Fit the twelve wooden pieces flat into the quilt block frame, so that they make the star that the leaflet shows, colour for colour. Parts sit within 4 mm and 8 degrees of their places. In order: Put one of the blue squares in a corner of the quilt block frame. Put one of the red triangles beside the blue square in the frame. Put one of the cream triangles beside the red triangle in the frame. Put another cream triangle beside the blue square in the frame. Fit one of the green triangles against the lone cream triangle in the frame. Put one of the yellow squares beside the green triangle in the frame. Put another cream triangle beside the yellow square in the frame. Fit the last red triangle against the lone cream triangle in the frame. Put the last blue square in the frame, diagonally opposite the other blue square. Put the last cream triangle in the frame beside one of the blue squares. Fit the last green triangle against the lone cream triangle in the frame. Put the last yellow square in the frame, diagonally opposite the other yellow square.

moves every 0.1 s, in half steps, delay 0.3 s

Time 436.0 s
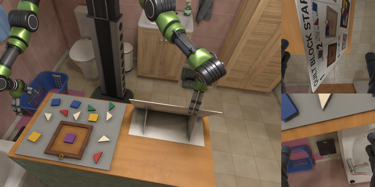C550 R353699400500600500471500404126t500425646i512574647m488574647e360612464 L568654375500600500529500596126t500575645i512426647m488426647e524576433

R499496508 L495496507
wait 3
L497496508
Re501504504
hold
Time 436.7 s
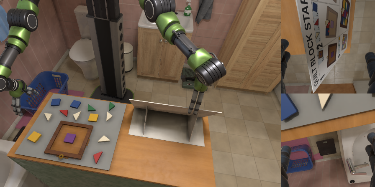C550 R352699400500600500471500404126t500425646i512574647m488574647e360610464 L568654375500600501529500596126t500575645i512426647m488426647e524577433

hold
hold
Rt500501500i500499500m500499500
R498488500496498501500t500509500i500491500m500491500 L499490504498500498500
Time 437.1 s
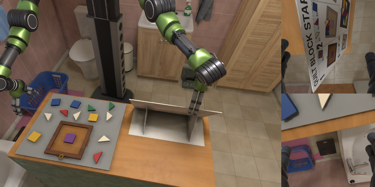C550 R352698400500600500471500404126t500425646i512574647m488574647e360611464 L568654375500600501529500596126t500575645i512426647m488426647e524577433

R497478490494498501500t500512500i500488500m500488500 L500480500496500499500
R494458471488494502500t500511500i500489500m500489500 L505460493494500497500
R493438450480492503500t500510499i500490499m500490499 L508440487491500495500
R494416428473488506500t500511500i500489500m500489500 L511416478487500494500
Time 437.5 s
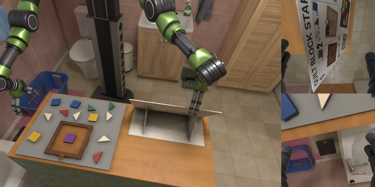C550 R352698400500600500471500404121t500430646i512568647m488568647e360612464 L568654375500600500529500596126t500575645i512426647m488426647e524577433

R498400413467484508500t500511500i500489500m500489500 L513400474485500492500
R501388405461480509500t500512500i500488500m500488500 L511398474485500492500
R506382406459474512500t500511498i500489497m500489497 L509410479487500494500
R512384412455468514500t500511494i500489493m500489493 L505436489491500495500
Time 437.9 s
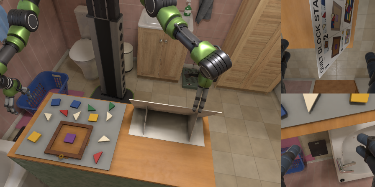C550 R352691392499600491475491404098t500442646i512557647m488557647e361611464 L570646372502600496529503596126t500575645i512426647m488426647e524572433

R520396423454464516500t500509491i500492493m500492493 L503452494
R528432450456460520500t500507500i500495500m500495500 L502468500496500497500
R532474484462458521500t500502497i500498496m500498496
R534526528475456522500t500504499i500497499m500497499
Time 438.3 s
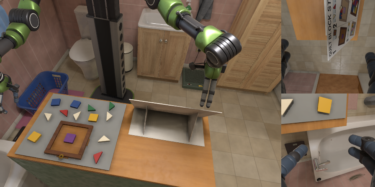C550 R353670374495594467492466406066t500457642i512540643m488540643e363610463 L573631367506599488529509595126t500575645i512426647m488426647e524564433

R533566564483458522500t500511495i500491497m500491497
R533594592493462521500t500501498i500501500m500501500
R529606611498466518500t500505499i500496499m500496499
R524608622502470518500t500495498i500503497m500503497
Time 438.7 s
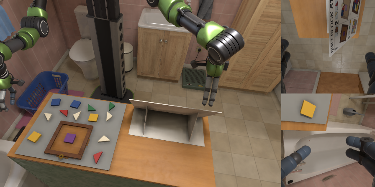C550 R358667371496585448517450415056t500463639i512536639m488536639e368622469 L573629366507599487529510595126t500575645i512426647m488426647e524562433

R517606629506472515500t500501499i500499499m500499499
R514600635508474515500t500506497i500496499m500496499
R513592640510474513500t500499500i500501500m500501500
R512584646510476513500t500502499i500498499m500498499
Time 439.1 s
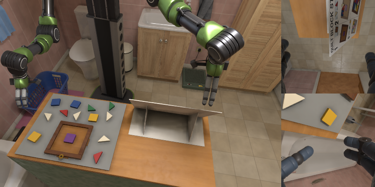C550 R363683387497584446538451421050t500466637i512534638m488534638e372643486 L573628366507599487529510595126t500575645i512426647m488426647e524562433

R510576650510476513500t500495500i500504500m500504500
R509568654512476515500t500495499i500503498m500503498
R507562656512476515500
R501550657512476515500i500502499m500502499
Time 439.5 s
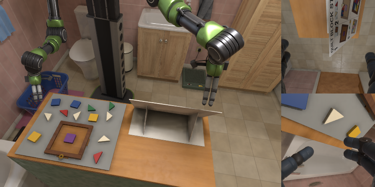C550 R365698409498587450553458426048t500468635i512533637m488533637e374656507 L573629366507599487529510595126t500575645i512426647m488426647e524562433

R495538660512476515500
R496522662512476515500
R496510664512476515500
R493494660512474515500
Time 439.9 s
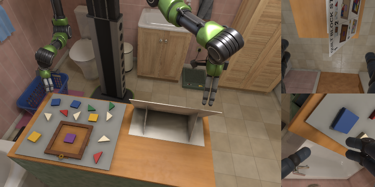C550 R366708434497589455565468432055t500463635i512536636m488536636e375664530 L573629366507599487529510595126t500575645i512426647m488426647e524562433

R488480653510474515500
R485468631508476515500
R484460607506478513500
R486464577504484512500 L497498504
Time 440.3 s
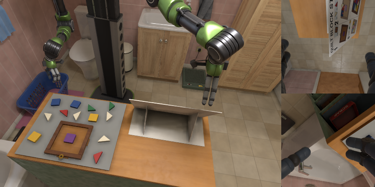C550 R365709460496592460577478440056t500463635i512536636m488536636e373665554 L573628366507599487529510595126t500575645i512426647m488426647e524562433

R489472552501488508500
R494482529
hold
hold
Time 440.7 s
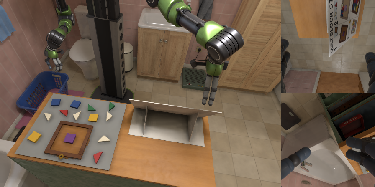C550 R363704476493592462584485449056t500463635i512536636m488536636e371662572 L573628366507599487529510595126t500575645i512426647m488426647e524563433

hold
hold
hold
hold
R496500503
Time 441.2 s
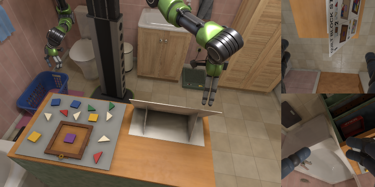C550 R362702479493592462586486450056t500463635i512536636m488536636e370661576 L573629366507599487529510595126t500575645i512426647m488426647e523563433

R497500504
hold
hold
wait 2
B502499504
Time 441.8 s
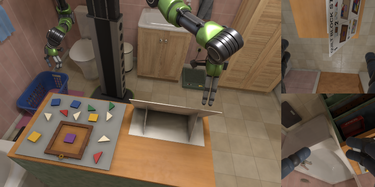C550 R362702479493592462586486450056t500463635i512536636m488536636e370661576 L573629366507599487529510595126t500575645i512426647m488426647e523563433

B506498514
B511497528
B516495540
B521494551
B525493561
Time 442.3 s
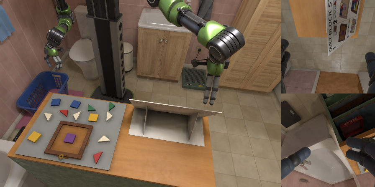C550 R362702478493592462586486451056t500463635i512536636m488536636e369661575 L574628367507599487528510595126t500575645i512426647m488426647e525563434

B528493569
B530492574
B531492577
B531492578
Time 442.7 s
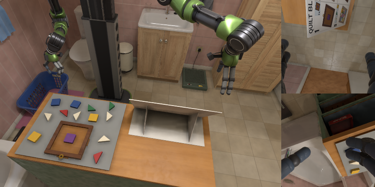C550 R370702460499592461593486465056t500463635i512536636m488536636e362661558 L596629383509599489513510599126t500575645i512426647m488426647e536563441

B530492576
B529492571
B526493565
B523494557
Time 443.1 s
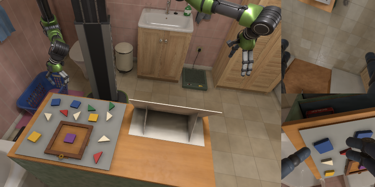C550 R385702437508592462598486486056t500463635i512536636m488536636e356661530 L623629412511599491491510599126t500575645i512426647m488426647e552563455

B518495546
B513496534
B508497521
hold
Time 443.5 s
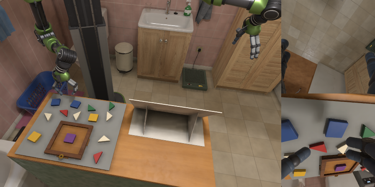C550 R402702419515592465599486506056t500463635i512536636m488536636e356661505 L641629441513599493472510595126t500575645i512426647m488426647e562563470

hold
hold
hold
hold
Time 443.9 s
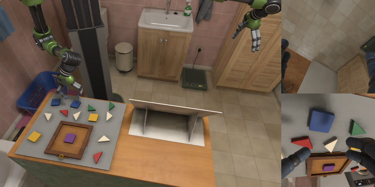C550 R409702414517592466598486512056t500463635i512536636m488536636e356661497 L646629453513599494465510593126t500575645i512426647m488426647e565562476

hold
hold
hold
hold
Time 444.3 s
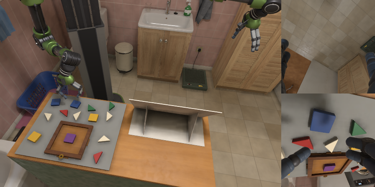C550 R409702414517592466598486512056t500463635i512536636m488536636e357661497 L645628453513599494466510593126t500575645i512426647m488426647e565563476

R485496503503500502500t500505495i500495495m500495495
R469494501509500505500t500505499i500497499m500497499
R438504499520500509500t500503496i500498496m500498496
R409518499529500514500t500503498i500498499m500498499
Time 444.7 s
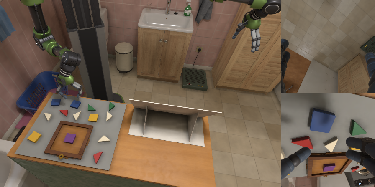C550 R409702414517592466598486512056t500463635i512536636m488536636e357661497 L645629452513599494466510593126t500575645i512426647m488426647e565563476

R379536502537500519500t500509496i500493498m500493498 L495498501
R365550506541500521500t500501500i500499500m500499500
R374556507537500519500t500498499i500500498m500500498
R395558507531500515500
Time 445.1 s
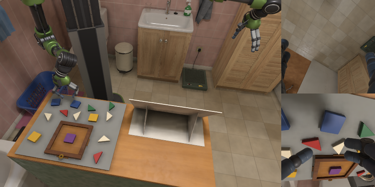C550 R401703414513596474599489511048t500468631i512532633m488532633e360661499 L645629453513599494466510593126t500575645i512426647m488426647e565563476

R426552504521500512500
R452542503513500510500t500499500
R476528502
hold
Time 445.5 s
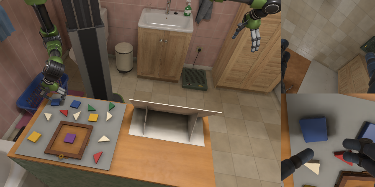C550 R382711415504600494599497510045t500469629i512530631m488530631e368662501 L645629452513599494466510593126t500575645i512426647m488426647e565563476

hold
hold
hold
R498504503
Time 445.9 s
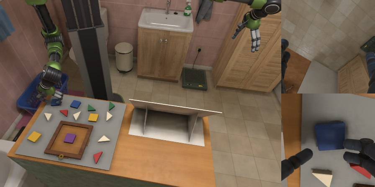C550 R376717416500600500599500510046t500468629i512531630m488531630e370662501 L645629452513599494466510593126t500575645i512426647m488426647e565563476

R501510505
R503516506
R505520507
R503526506
R501532505
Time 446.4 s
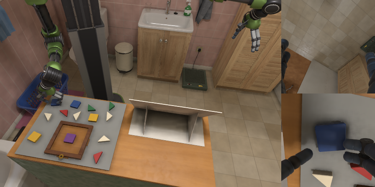C550 R376717416500600500599500510046t500468629i512531630m488531630e370662501 L645629452513599494466510593126t500575645i512426647m488426647e565563476

R501530503
R499526502
R497518501t500501500
hold
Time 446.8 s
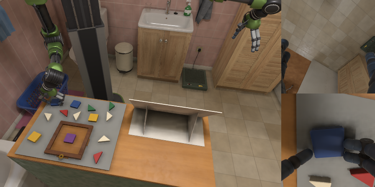C550 R377721417500600500599500510046t500468629i512531630m488531630e369662501 L645629452513599494466510593126t500575645i512426647m488426647e565563476

hold
Ri500499501m500499501
Ri500500501m500500501
Rt500503500i500498500m500498500
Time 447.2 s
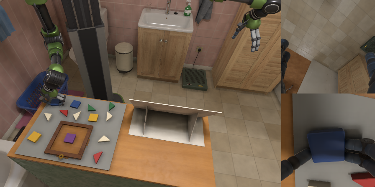C550 R377723417499600500600501510047t500467628i512531630m488531630e369662501 L645629453513599494466510593126t500575645i512426647m488426647e565563476

Rt500505500i500497500m500497500
hold
R496514500t500504500
R494516499
R492518498
hold
R494518499501500498500
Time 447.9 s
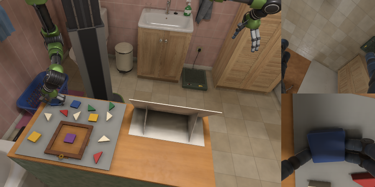C550 R377723417499600500600501510046t500468628i512531630m488531630e369662501 L645629453513599494466510593126t500575645i512426647m488426647e565563475

hold
hold
Rt500506499i500494499m500494499
Rt500511497i500490498m500490498
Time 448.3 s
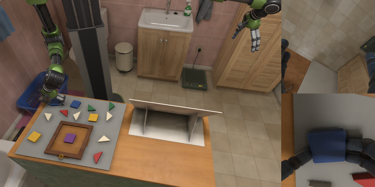C550 R377724417499600500600501510046t500469627i512532629m488532629e370662501 L645629453513599494466510593126t500575645i512426647m488426647e565563476

Rt500513496i500489498m500489498
R496514500
R497512501
R497510501
R497508501
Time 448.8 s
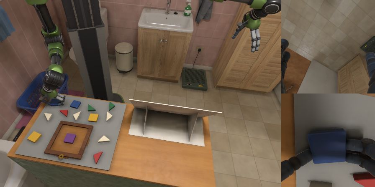C550 R376724417500600500600501510044t500470626i512531629m488531629e370662501 L645629453513599494466510593126t500575645i512426647m488426647e565563475

R496502500
R496494500
R496484500
R497474501
R497466501
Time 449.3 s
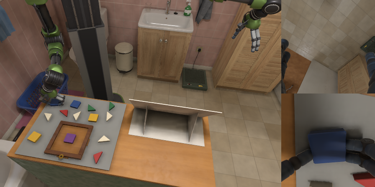C550 R376724416500600500600500510043t500471627i512531629m488531629e370662501 L645629452513599494466510593126t500575645i512426647m488426647e565563475

R499468502
hold
hold
hold
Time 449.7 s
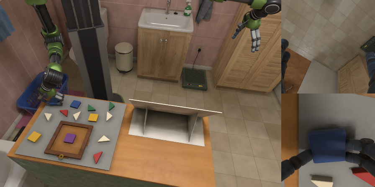C550 R376720416500600500600500510044t500470627i512531630m488531630e370662501 L645629452513599494466510593126t500575645i512426647m488426647e565563476

hold
R504496489500494500500
R515490474500486500500
R534486444500472500500
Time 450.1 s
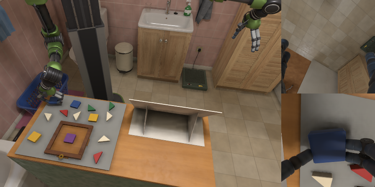C550 R376718416500600500600500510044t500470627i512531630m488531630e370662501 L645629452513599494466510593126t500575645i512426647m488426647e565563476

R554484413498458499500
R569486387498444499500
R579488373501436498500
R586490365501432498500
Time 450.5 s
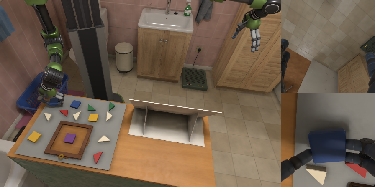C550 R380717411500600500598500519044t500470627i512531630m488531630e370663498 L645629453513599494466510593126t500575645i512426647m488426647e565563476

R590490362499430497500
R589490360498430499500
R587488359498430499500
R584492357498430499500
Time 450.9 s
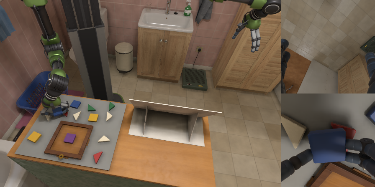C550 R393715391500600501586500551043t500470627i512531630m488531630e375665482 L645629452513599494466510593126t500575645i512426647m488426647e565563476

R582496356499430497500
R581502358498430496500
R577506364498434496500
R569510383497442498500
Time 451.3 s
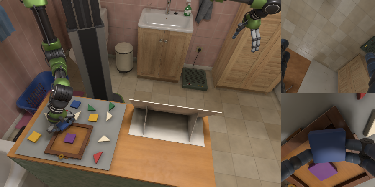C550 R407714368499600501560499580043t500470627i512531630m488531630e382664463 L645629452513599494466510593126t500575645i512426647m488426647e565562476

R556512405497452498500
R539512435498466499500
R522512462499480497500
R508508482499490497500
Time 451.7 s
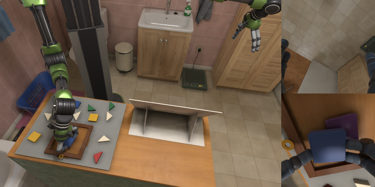C550 R420715347500600502528499596043t500470627i512531630m488531630e390659445 L645629452513599494466510593126t500575645i512426647m488426647e565562476

hold
R498502499
R497500501498500499500
hold
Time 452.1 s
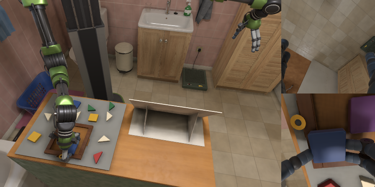C550 R424717340500600501517499599043t500470627i512531630m488531630e393655437 L645629452513599494466510593126t500575645i512426647m488426647e565562476

hold
R495494509
R492490518
R483486541
R473488563500502500500
